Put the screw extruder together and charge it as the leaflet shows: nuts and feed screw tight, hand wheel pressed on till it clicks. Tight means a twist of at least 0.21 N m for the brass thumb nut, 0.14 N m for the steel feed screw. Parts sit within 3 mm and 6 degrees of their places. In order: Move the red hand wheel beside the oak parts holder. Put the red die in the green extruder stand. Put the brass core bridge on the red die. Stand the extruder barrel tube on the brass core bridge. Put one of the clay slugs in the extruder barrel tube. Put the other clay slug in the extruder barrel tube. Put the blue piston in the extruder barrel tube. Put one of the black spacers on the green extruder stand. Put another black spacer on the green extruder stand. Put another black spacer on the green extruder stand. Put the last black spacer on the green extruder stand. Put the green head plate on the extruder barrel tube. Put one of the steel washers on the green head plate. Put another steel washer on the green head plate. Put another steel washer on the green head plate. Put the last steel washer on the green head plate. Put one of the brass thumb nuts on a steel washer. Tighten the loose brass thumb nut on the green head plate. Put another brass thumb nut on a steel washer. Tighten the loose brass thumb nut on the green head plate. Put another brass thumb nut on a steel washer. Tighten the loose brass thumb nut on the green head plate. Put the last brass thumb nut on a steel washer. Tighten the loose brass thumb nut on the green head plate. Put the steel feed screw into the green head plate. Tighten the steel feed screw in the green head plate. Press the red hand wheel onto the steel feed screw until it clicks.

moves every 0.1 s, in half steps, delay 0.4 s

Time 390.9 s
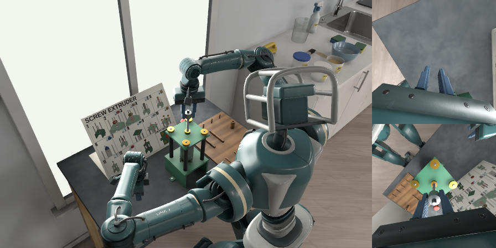C543 R507690465500600500400500493027e573645497 L459752416500600500488500599022e460685341

R504500503502604502500
R504500503502604502500e512472474
R504500501502604502500
R504498501502604502500e510472473
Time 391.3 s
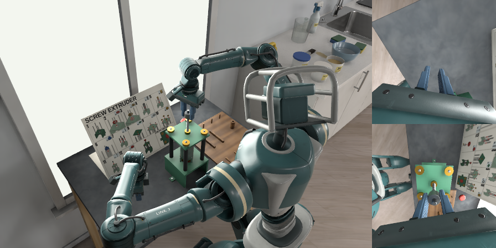C543 R506690465500600500431500572027e576638492 L459753416500600500488500599022e460685341

R504498501502604500500e507482483
R504498501500604500500
R504498501500602500500e503496494
R504498499500604500500e500502502
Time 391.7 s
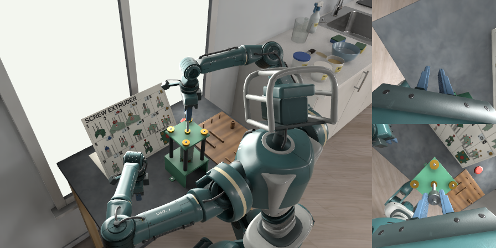C543 R506690465500600500503500600027e578633487 L459752416500600500488500599022e460685341

R504498499500604502500e502500500
R504498499500604502500e502498498
R502498498500604502500e502500500
R502498498500604502500e499502504
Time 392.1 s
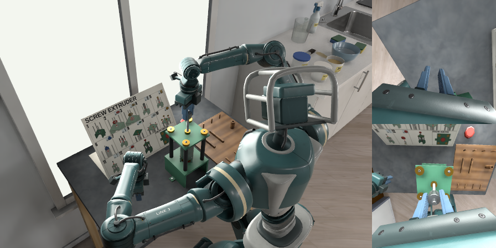C543 R506690465500600500573499569027e578632486 L459753416500600500488500599022e460685341

R502498498500604502500
R502498498500604502500e504496499
R502498498499604504500
R500498498499578504500
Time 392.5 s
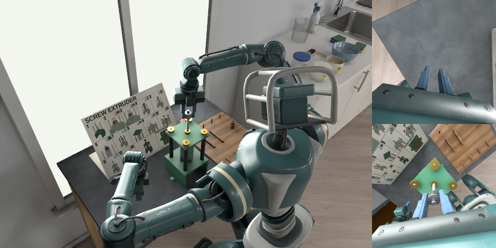C543 R507690465501600501600499497027e578632485 L459752416500600500488500599022e460685341

R500498498502538502500
hold
hold
R500498498502500502515
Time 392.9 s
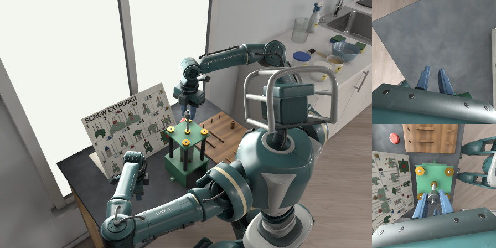C543 R507690465501600500574500432027e579631484 L459752416500600500488500599022e460685341

R500498498502500502511
hold
hold
R500502502500492500500
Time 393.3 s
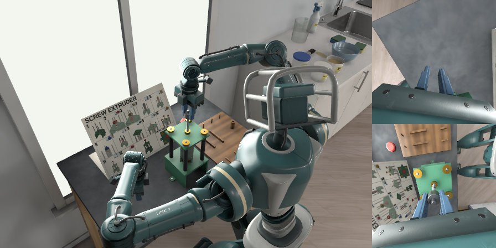C543 R507690465501600500570500429027e579630483 L459752416500600500488500599022e460685341

R500502502500456498500
R500500500500418498500e492520525
R500500500500400498500
R500500500500396498500e492524527
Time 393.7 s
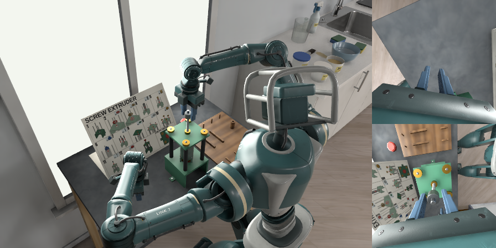C543 R507690465500600501572501430038e579630483 L459752416500600500488500599022e460685341

R500500500500396498500
R500500500500396498500
R500502500500396498500e491526521
R500500500500398498500
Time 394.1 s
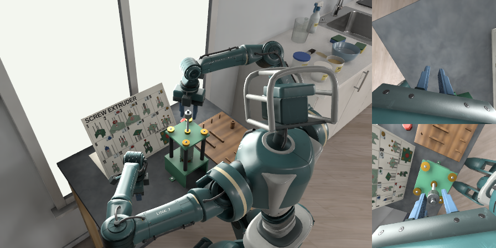C543 R507690465500600501600500493038e578635489 L459752416500600500488500599022e460685341

R500500500500398498500
R500500500500396498500e489524517
R500502500500396498500
R500500500500396498500e490522513
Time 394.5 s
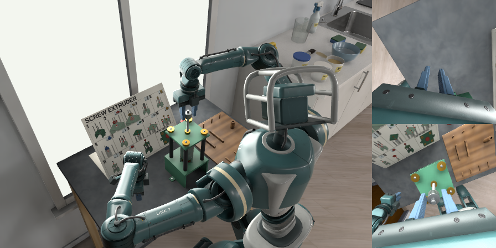C543 R507690465500600501576499565038e575641494 L459752416500600500488500599022e460685341

R500500500500396498500
R500500500500396498500
R500502500500396498500e491522509
R498502500500396498500
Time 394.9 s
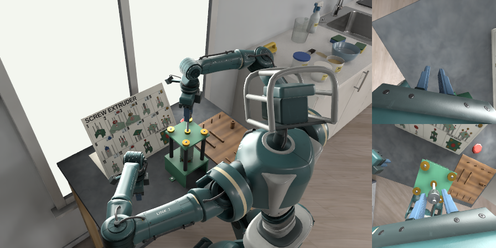C543 R507690465500600501507499600038e573646498 L459752416500600500488500599022e460685341

R500500498500396500500
R500500500500398500500e493518507
R500500502502396498500e498498498
R500500500502396498500e500498498
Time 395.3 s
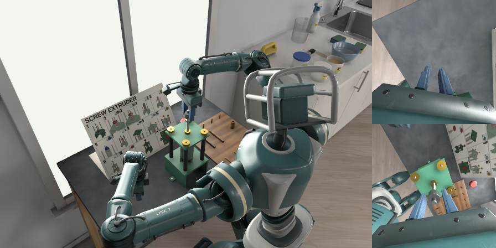C543 R507690465501600501435500576038e571652500 L459752416500600500488500599022e460685341

R500500498500396498500e502498500
R500500500500396498500e502498500
R500500500500396498500
R500500500500396498500e502500500
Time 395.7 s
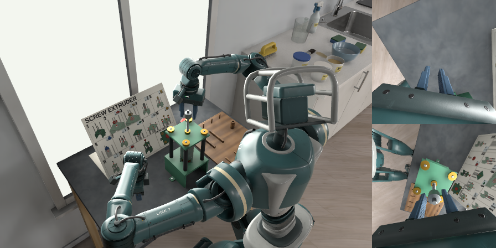C543 R507690465500600501400500508038e570654500 L459752416500600500488500599022e460685341

R500500502500396500500e502496500
R500498500500396500500e504496501
R500500500500396498500e498498498
R500500500500404498500
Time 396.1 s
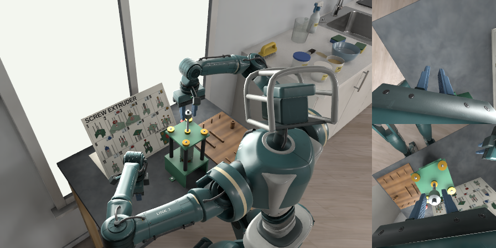C543 R507690465501600501424501435038e569654500 L459752416500600500488500599022e460685341

R500500500500440500500
R500502500500478500500
hold
R500500500500502500462
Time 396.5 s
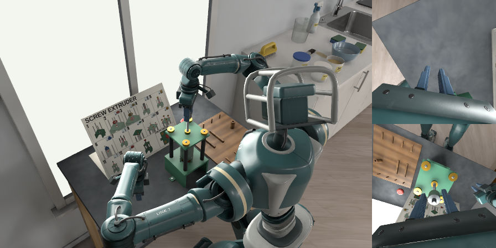C543 R507690465500600501490501400038e569654501 L459752416500600500488500599022e460685341

hold
R500500500500500500500
hold
R500500500500508500500
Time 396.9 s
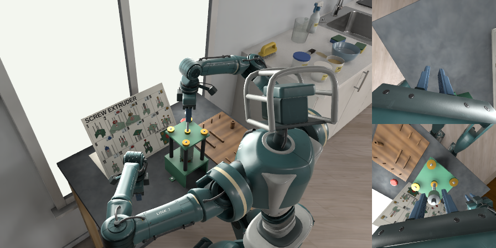C543 R507690465500600501500501400034e569655501 L459752416500600500488500599022e460685341

R500500500500544500500e507484495
R500500500500582500500
R500500500500600502500e511478494
R500500500500604502500
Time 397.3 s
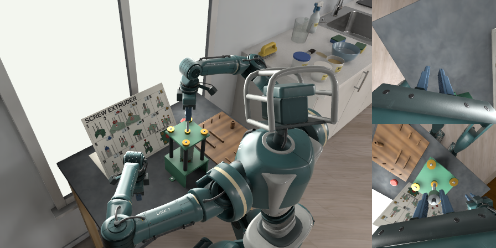C543 R507690465500600501498501400027e569655501 L459752416500600500488500599022e460685341

R500500500500604502500e512474490
R500500500500604502500
R500500500500604502500
R500500502500604502500e512474488
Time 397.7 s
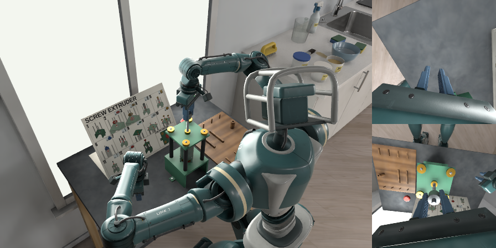C543 R507690465500600500434501425027e571651499 L459752416500600500488500599022e460685341

R500500502502604502500
R502500502502604502500e513472484
R502500502500604502500
R502500502502604502500e513472482
